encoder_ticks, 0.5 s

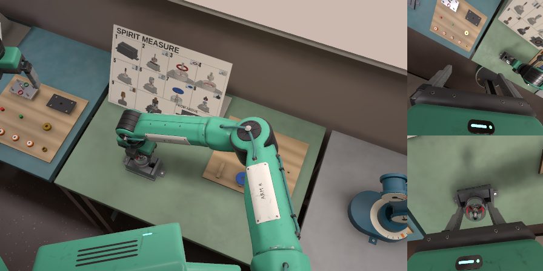R joints 79 -4 -110 69 -94 68 -84, 566 132 92, 0 0 -100, -34 -94 0, 60. L joints 103 61 -89 91 97 -101 31, 605 420 433, 1 -1 -100, 0 -100 1, 110. Torso joints 809. Base. Camera 30 -101 1326, 45 2 -89, 6 -100 0
2950,1998,799,2834,982,2825,1089,60,3219,2739,1032,3086,3148,897,2403,110,809,0,0,2048

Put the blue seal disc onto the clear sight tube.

3008,2050,825,2925,1003,2860,1112,60,3219,2739,1032,3087,3148,897,2404,110,809,0,0,2048
